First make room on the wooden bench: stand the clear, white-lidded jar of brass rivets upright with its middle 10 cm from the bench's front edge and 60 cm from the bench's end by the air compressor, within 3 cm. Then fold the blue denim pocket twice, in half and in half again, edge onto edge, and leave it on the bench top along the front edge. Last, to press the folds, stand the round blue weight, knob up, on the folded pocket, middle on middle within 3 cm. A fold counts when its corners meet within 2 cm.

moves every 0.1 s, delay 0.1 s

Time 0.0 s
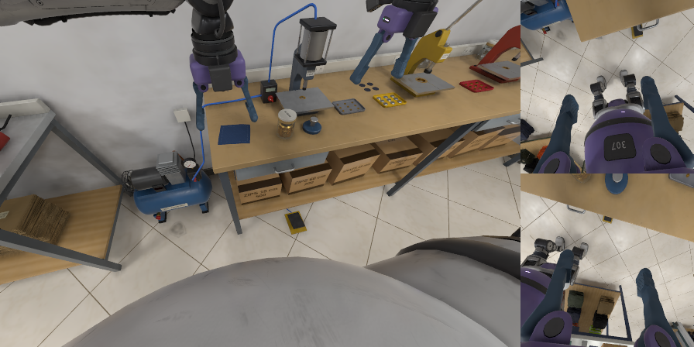C554 R570554360500600500597500524100e621508298 L482563331500600500597500524100e412506292

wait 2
R503500500500501500500
R507499501501502500500
R512498501501504500500
R516498500501505500500
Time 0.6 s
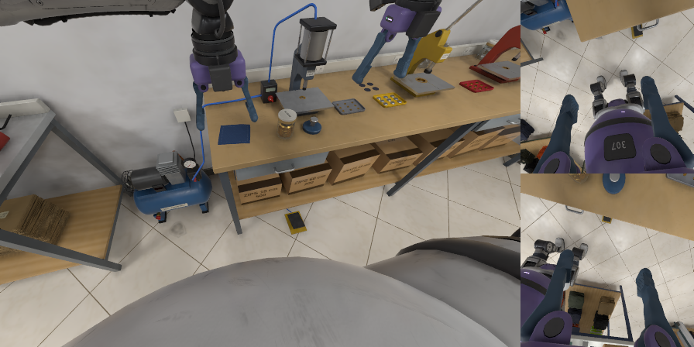C554 R573554360500600501598500521100e622508297 L482563331500600500597500524100e412506292

R519498501502506500500e508499489
R523499501503508501500e510500486
R527499500503509501500e513506485
R529500499503510501500e514507483
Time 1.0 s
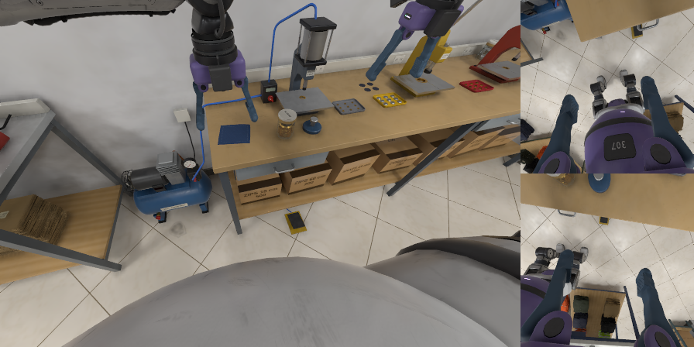C554 R583553360499600505600500510100e627510291 L482563331500600500597500524100e412506292

R531501498502511501500e514508482
R532504496502512502500e514511482
R533507496502512503500e515515481
R532510495502512504500e515520481
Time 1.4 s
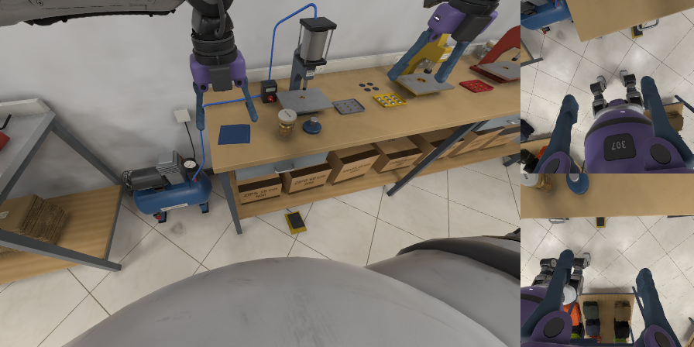C554 R599555358496599509599505490100e633515283 L482563331500600500597500524100e412506292

R530513494502512504500e514522481
R527517494501512505500e512524483
R522521495501512506500e510527485
R516526496500511507500e508533488
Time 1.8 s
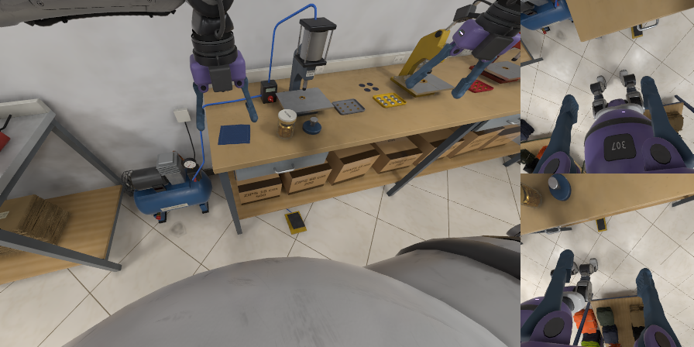C554 R610563356489599513595514472100e639526275 L482563331500600500597500524100e412506292

R508529498500510508500
R500531500499508508500e502536496 Le500500500
R492532503499506508500e498537502
R482530507500505509500e494540507
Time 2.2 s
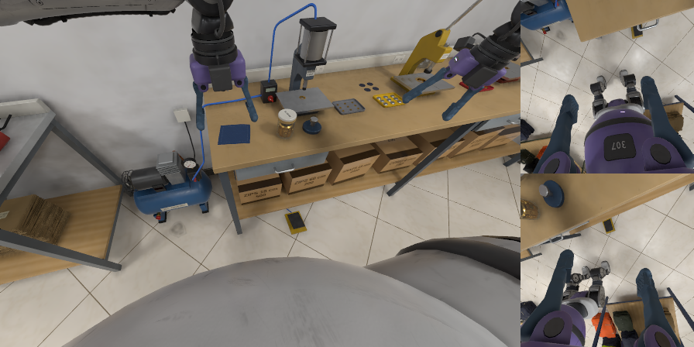C554 R608577357477596514588526461100e640543274 L482563331500600500597500524100e412506292

R472530509499503509500e490539512
R463527513499500509500e486536517
R454523516500498508500e482533522
R447518517500497507500e479530525
